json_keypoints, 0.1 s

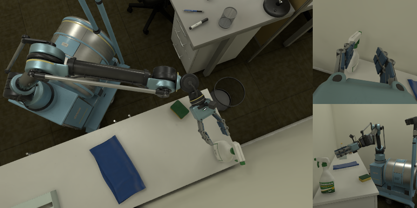R 109 1017 273, 56 77 -30, 80 -59 -3, 69. Camera 276 811 1099, -22 -9 -97, -40 92 0
{"arm": {"points": [41.9, 923.9, 309.2, 73.1, 1043.0, 274.5, 144.4, 990.5, 271.6]}}

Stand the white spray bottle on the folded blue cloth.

{"arm": {"points": [7.3, 963.3, 305.4, 45.6, 1082.0, 276.9, 114.8, 1026.8, 277.4]}}
